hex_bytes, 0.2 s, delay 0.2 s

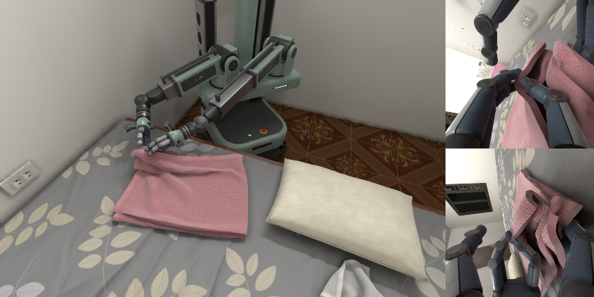R -318 677 626, 17 31 -94, -6 95 30, 112, tips 0 -65 146, 12 64 147, -12 64 147. L -287 669 611, -80 11 -59, -14 92 36, 0, tips 0 5 144, 12 -4 147, -12 -6 147. Camera 775, 1 73 69, 100 -1 0

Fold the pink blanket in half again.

8008008008008008001D380080C80080080080080080080082B83A7CF74F80282FFFF800800800800800800800800800
